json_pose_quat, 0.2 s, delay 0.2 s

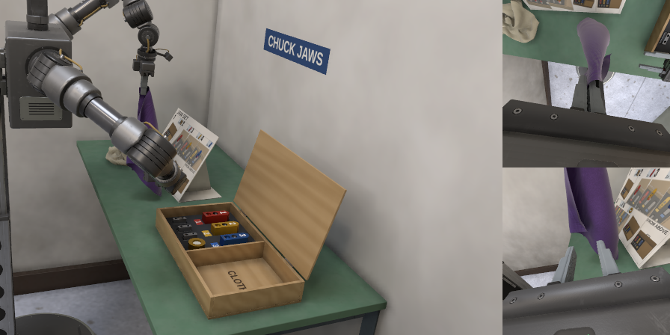R 407 -111 197, -5 98 -18, 100 5 1, 35. L 407 77 425, -3 10 -99, -8 -99 -10, 2. Base. Camera -34 -1774 880, 42 84 -35, 91 -40 12
{"right": {"position": [0.407, -0.111, 0.197], "rotation": [0.464, -0.526, -0.558, -0.443], "gripper": 0.035}, "left": {"position": [0.407, 0.077, 0.425], "rotation": [0.049, -0.998, 0.042, 0.017], "gripper": 0.002}, "base": [0.000, 0.000, 0.000]}

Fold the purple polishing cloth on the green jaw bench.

{"left": {"position": [0.407, 0.077, 0.408], "rotation": [0.049, -0.998, 0.033, 0.016], "gripper": 0.000}, "base": [0.000, 0.000, 0.001]}
